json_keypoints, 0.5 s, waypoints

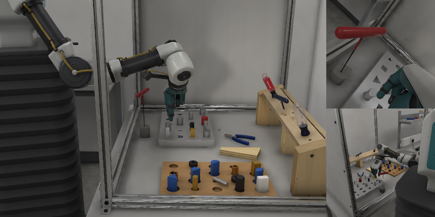R 468 -239 875, -1 3 -100, 11 99 3, 12, tips 15 28 124, 15 66 125, 6 43 74, -9 41 66, -21 39 59. Base. Camera 170 -1442 1315, 21 92 -32, 97 -22 -1
{"arm": {"points": [468.5, -242.2, 995.0, 465.8, -254.5, 874.7, 469.3, -223.2, 875.5], "thumb": [15.1, 28.2, 124.3], "index": [15.3, 66.3, 125.4], "middle": [5.8, 43.2, 73.8], "ring": [-9.5, 40.6, 65.5], "little": [-21.4, 39.2, 59.1]}, "base": [0.0, 0.0, 0.000]}

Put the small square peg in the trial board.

{"arm": {"points": [459.9, -354.5, 995.4, 449.2, -363.8, 875.2, 470.7, -339.9, 875.7], "thumb": [15.1, 27.3, 124.6], "index": [14.6, 65.7, 125.2], "middle": [5.7, 43.3, 74.0], "ring": [-9.5, 40.6, 65.7], "little": [-21.1, 40.0, 58.3]}, "base": [-0.2, -0.1, 0.000]}
